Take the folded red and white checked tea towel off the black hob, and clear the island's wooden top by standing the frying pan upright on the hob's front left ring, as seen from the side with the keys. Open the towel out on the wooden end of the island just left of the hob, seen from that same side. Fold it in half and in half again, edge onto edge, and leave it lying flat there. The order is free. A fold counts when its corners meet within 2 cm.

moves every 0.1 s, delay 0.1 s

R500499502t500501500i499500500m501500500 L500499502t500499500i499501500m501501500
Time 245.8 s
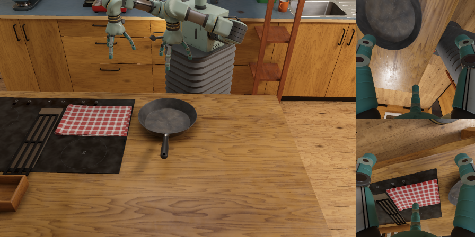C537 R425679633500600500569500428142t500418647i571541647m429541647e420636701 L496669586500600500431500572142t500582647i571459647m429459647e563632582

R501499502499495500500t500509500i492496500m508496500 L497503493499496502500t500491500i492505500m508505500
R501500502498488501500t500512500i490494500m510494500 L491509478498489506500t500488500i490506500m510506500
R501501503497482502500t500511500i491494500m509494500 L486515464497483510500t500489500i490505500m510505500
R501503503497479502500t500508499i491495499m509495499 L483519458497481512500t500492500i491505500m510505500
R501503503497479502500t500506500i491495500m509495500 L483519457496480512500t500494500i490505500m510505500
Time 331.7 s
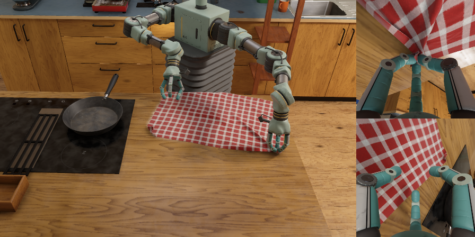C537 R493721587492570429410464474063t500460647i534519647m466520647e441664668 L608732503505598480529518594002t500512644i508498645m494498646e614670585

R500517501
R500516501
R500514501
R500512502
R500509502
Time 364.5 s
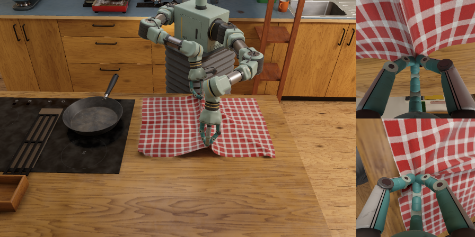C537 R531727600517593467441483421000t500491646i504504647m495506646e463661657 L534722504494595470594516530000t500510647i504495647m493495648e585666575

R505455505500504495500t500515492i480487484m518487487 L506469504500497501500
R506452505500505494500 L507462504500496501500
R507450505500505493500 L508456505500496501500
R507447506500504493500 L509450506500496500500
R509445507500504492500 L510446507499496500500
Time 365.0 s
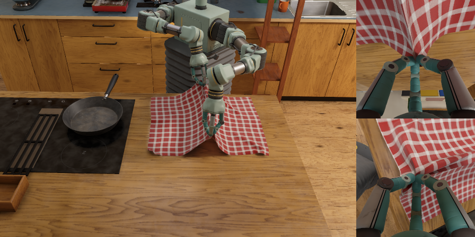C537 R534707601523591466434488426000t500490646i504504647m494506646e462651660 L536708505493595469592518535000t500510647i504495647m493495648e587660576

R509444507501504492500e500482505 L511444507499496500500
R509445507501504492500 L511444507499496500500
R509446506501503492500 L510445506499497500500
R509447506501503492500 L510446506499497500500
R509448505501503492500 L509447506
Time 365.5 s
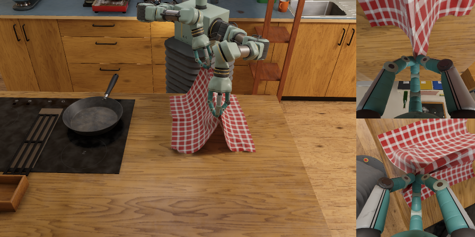C537 R538684604531588465429497429000t500490646i504504647m494506646e461641662 L541684507495595468590518539000t500510647i504495647m493495648e588649578

R509449506501503493500 L510447506498498500500
R509449506501503493500 L510448506498498500500
R509449506501503493500 L510448506498498500500
R510449506501503493500 L510449506499497500500
R509452506501502493500 L508451506
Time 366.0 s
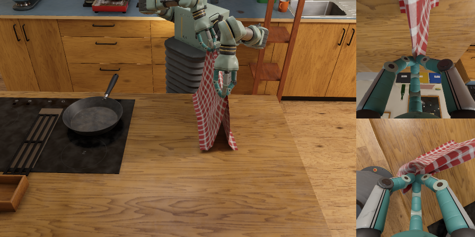C537 R542662605539585465426506433000t500490646i504504647m494506646e464632665 L545662509495594466589520542000t500510647i504495647m493495648e586638581

R506466505500502495500 L506465505499498500500
R503483503500501497500
hold
R500499501
hold
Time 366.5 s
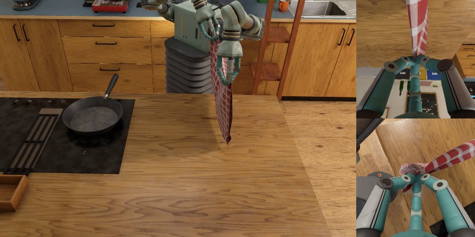C537 R544651606543583465425511434000t500490646i504504647m494506646e467626667 L547651510496594465588520543000t500510647i504495647m493495648e582630584

hold
R500498503
L499498504
R500498503 L499498504
hold
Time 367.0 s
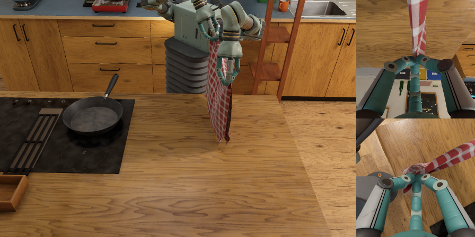C537 R544651606543583465425511434000t500490646i504504647m494506646e467626667 L547652510496594465588520543000t500510647i504495647m493495648e582630584

hold
hold
R500498502
hold
hold
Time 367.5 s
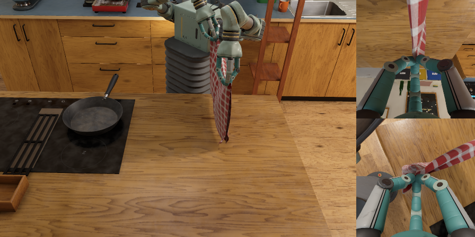C537 R544651606543583465425511434000t500490646i504504647m494506646e467626667 L547652510496594465588520543000t500510647i504495647m493495648e582630584

hold
hold
hold
hold
hold
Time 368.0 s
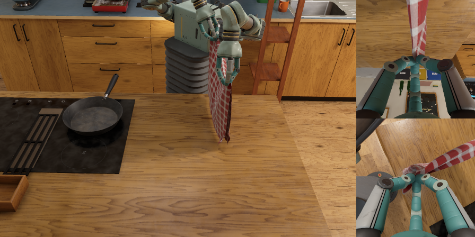C537 R544651606543583465425511434000t500490646i504504647m494506646e467626667 L547652510496594465588520543000t500510647i504495647m493495648e582630584

hold
hold
hold
hold
hold
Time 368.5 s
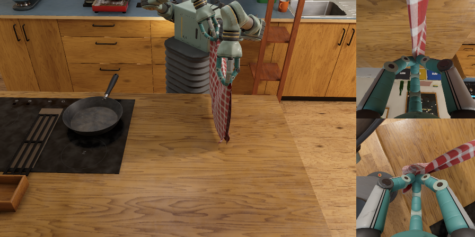C537 R544651606543583465425511434000t500490646i504504647m494506646e467626667 L547652510496594465588520543000t500510647i504495647m493495648e582630584

hold
hold
hold
hold
hold
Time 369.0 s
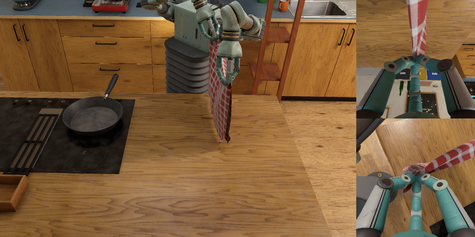C537 R544651606543583465425511434000t500490646i504504647m494506646e467626667 L547652510496594465588520543000t500510647i504495647m493495648e582630584

hold
hold
hold
hold
hold
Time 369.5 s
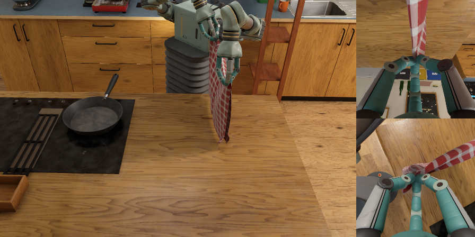C537 R544651606543583465425511434000t500490646i504504647m494506646e467626667 L547652510496594465588520543000t500510647i504495647m493495648e582630584

hold
hold
hold
hold
hold
hold
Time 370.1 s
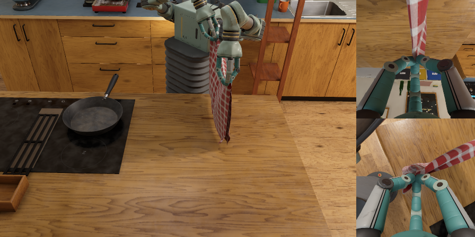C537 R544651606543583465425511434000t500490646i504504647m494506646e467626667 L547652510496594465588520543000t500510647i504495647m493495648e582630584

hold
hold
R486510502501500501500 L486510502499500501500
R471522501502500502500 L472521502498501502500
R457530500504500503500e469523501 L458530502498501504500
R452530500504499503500 L453530501498501504500
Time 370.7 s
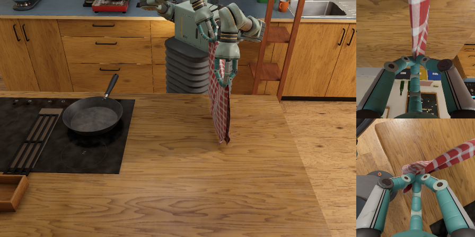C537 R541654606542584466425511434000t500490646i504504647m494506646e463628668 L543655510495593464588521543000t500510647i504495647m493495648e582632583

R451527500504499503500 L451528501498501505500
R451526501504499503500 L451526501497501505500
R451525501504500503500 L452525502497501505500
R452526501504500503500 L452526502497501505500
R452529501504500502500 L453528502497501504500
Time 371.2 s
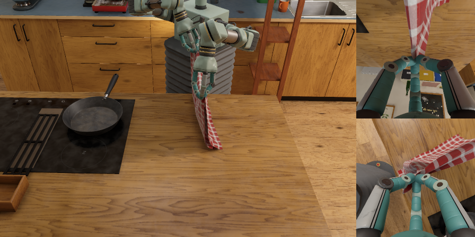C537 R519667605539587471426512434000t500490646i505504647m494506646e449636670 L522668509489591461587528541000t500510647i504495647m493495648e575640578

R453531501504499502500 L453531501498501504500e472517495
R453533500504500502500 L454532501498500504500
R455532500503500503500 L455533500498500504500
R455533500503500503500 L456533501497501505500
R457534501503499503500 L457534501497501505500
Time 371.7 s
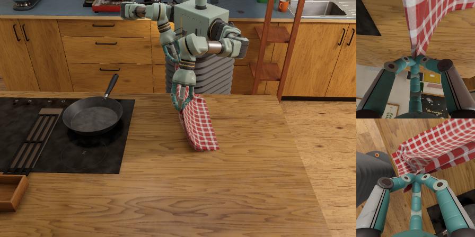C537 R499681605537590476425513435000t500490646i505504647m494506646e438644675 L501682509483589459585534540000t500510647i504495647m493495648e565648576

R458536501503500502500 L459535502497501504500
R460538501503500502500 L460537502497501504500
R460539501503500502500 L461539501497501504500
R461540501 L462540501496501504500
R462540501502500502500 L463540501496500504500
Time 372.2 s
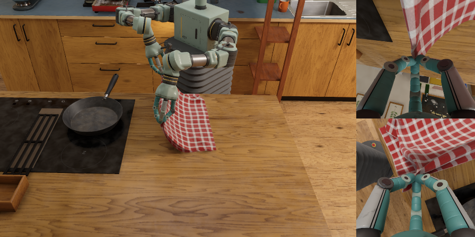C537 R480697604534592481425514435000t500490646i504504647m494506646e430653679 L483698508477587455583541537000t500510647i504495647m493495648e554658575

R463540501502500502500 L464540501496500504500
R466539501502500502500 L467539502496500504500
R470538501502500501500 L470538502496501504500
R474536501502500501500 L475536502496501503500
R478534501 L478534502497501503500
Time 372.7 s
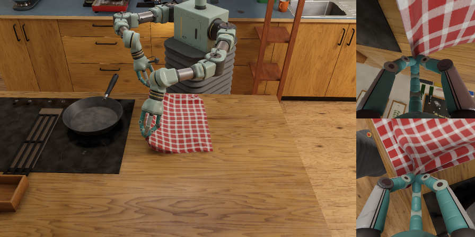C537 R464715604532593484425514435000t500490646i505504647m494506646e426662682 L467716508473583451581547534000t500510647i504495647m493494648e542670577

R481530501501500501500 L482530502497500503500
R484526502 L485526502497500502500
R487522502 L488522502497500502500
R489519502500500501500 L490518502
R493512502 L494511502
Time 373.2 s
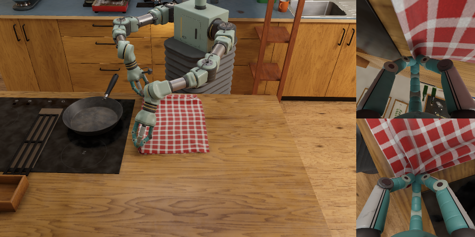C537 R456729604531594486425515435000t500490646i505504647m494506646e425670682 L459730507469580448580551532000t500510647i504495647m493494648e535679580

hold
R500500502
Rt500517490i478486482m520486485 Lt500482490i480515483m524515482
Rt500520488i475484478m524484481 Li481514484m523515483
Rt500521487i474483476m525483479 Lt500484491i482513485m522514484
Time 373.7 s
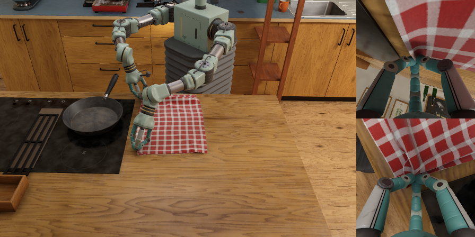C537 R454732604531594486425514435000t500490646i505504647m494506646e425672682 L457733507469579447579552531000t500510647i504495647m493494648e532681581

Rt500513492i483489485m516489487 Lt500491494i490509490m513509489
Rt500495498i503500496m497499497 Lt500505498i506499497m497500496
Rt500483500i518508499m483507500 Lt500515500i517493500m486493499
Rt500481502i521510501m480509502 Lt500517501i519492501m484492500
Rt500486502i517510502
Rt500495501i508505501m493504501 Lt500511502i507497501m494497501
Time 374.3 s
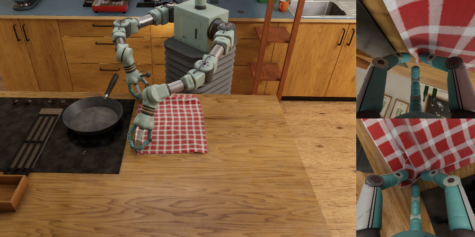C537 R454732604531594486425514435032t500474646i520511646m480512646e425672682 L457733507469579447579552531027t500520645i519489646m481489646e532681581

Ri502501500 Lt500509502i502499500
Lt500509503
R500497501 L501500503t500509503
R500494501 L502497503t500510504
R500486501 L502492504
R499478502 L504485505t500509503
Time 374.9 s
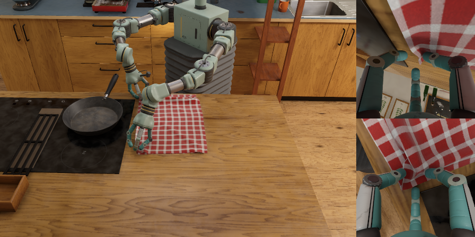C537 R454732604530594486425514435040t500471647i525514646m476514646e425671682 L457732507469579447579552531035t500524645i523487646m477487647e532681581

R499471502500502500500 L505478507t500507502
R499470501501504500500 L507473509t500502501
R500473500502508500500 L510471514501500499500t500495499
R501479499503511501500 L515472517502500498500t500493498
R502487498503516501500e505496494 L521476522503501497500
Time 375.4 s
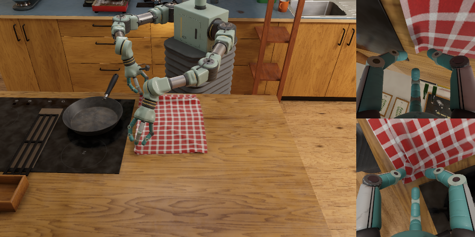C537 R454721603530594485423515439040t500471647i525514646m476514646e425665682 L459724509469579447579552531040t500532648i523487646m477487647e537676579

R504492498504519501500 L527480525505501497500
R505496497504521501500 L534485530506502496500
R505497497504521501500 L539487533507502495500
R505498496504521502500 L542490535508502495500
R505498497505522502500 L542491535508502495500e538487496
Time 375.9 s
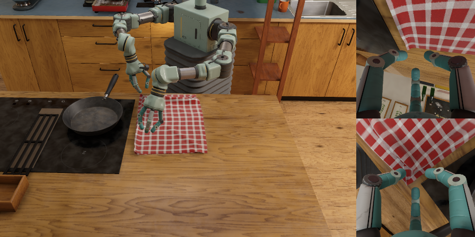C537 R455718602524596484409517463040t500471647i525514646m476514646e427662681 L471716520472584453582546533036t500526647i523487646m477487647e553670574

R506498497505522502500 L542491536508502494500
R505498497505522501500 L542491536508503494500
R505498497504521501500 L540492538509502494500
R504498497504521501500 L538494539509502494500
R504497496504522502500 L534496541508502494500
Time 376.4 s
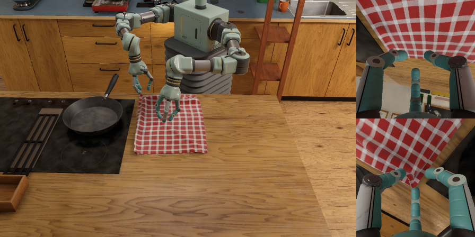C537 R457718599517597484401516495040t500471647i525514646m476514646e430661678 L489713535478591464587535535036t500526647i523487646m477487647e571664573

R505497496505522502500 L531498543508503494500
R505497496505522502500 L527500545508502495500
R505498497505521501500 L524501547508502495500
R505498497504522501500 L522502548507502495500e510506501
R505498496504522501500 L521503549507502495500e509510501
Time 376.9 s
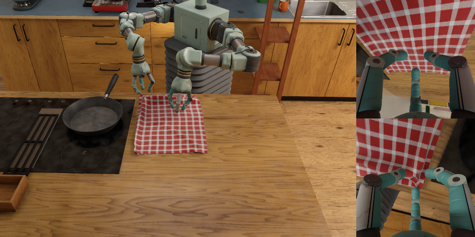C537 R458717597509599487405513529040t500471647i525514646m476514646e435658673 L503713554484596476590524536036t500526647i523487646m477487647e582663574

R505497496504522502500 L520504550508502494500e506517500
R505498496505521502500 L521504550508502495500e503521500
R505497496505521502500 L520503549508502494500
R505496496505521501500 L521503549508502495500
R505498497505522501500 L520504549508502495500
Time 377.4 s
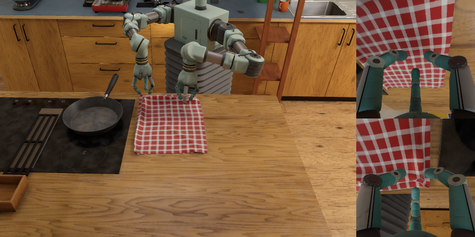C537 R460717595504600492419507558040t500471647i525514646m476514646e442657668 L512715575491599487593513535036t500526647i523487646m477487647e586669575

R505498497504522501500 L520504550508502495500e495534500
R505498497504522502500 L520503549507502495500e490533501
R504498497504520502500 L519504547507502495500e490532501
R503498498503514501500 L514502533505502496500e493520501
L507501518
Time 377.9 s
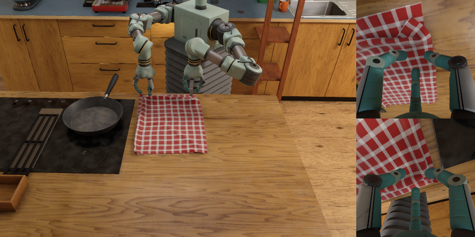C537 R462716592500600499443501582040t500471647i525514646m476514646e451657663 L521717596498600498594503533036t500526647i523487646m477487647e584681575

L502499506501500499500
L499499502
hold
hold
hold
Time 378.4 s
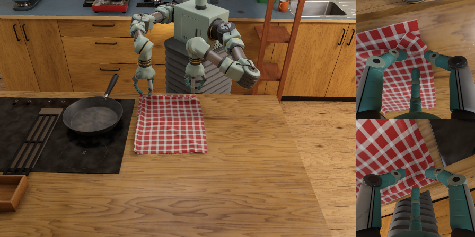C537 R462716592500600500448500585040t500471647i525514646m476514646e453657662 L523718601500600500595500533036t500526647i523487646m477487647e583684575

hold
R501499502 L500499500
hold
hold
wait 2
R503504498499500499500 L498502495500507500500
